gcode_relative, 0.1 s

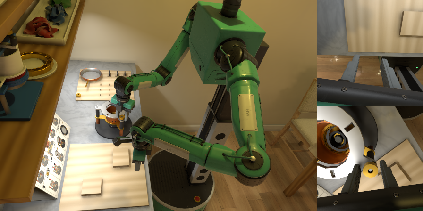R 496 85 155, 0 -1 -100, -87 50 0, 38. L 445 409 201, 0 0 -100, -17 -99 0, 42. Base. Camera 562 965 1015, -21 -73 -65, -98 15 14

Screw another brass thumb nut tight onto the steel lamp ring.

T1 G91 G1 X-0.4 Y0.1 Z0.0 A0.0 B0.0 C4.5 S37.7
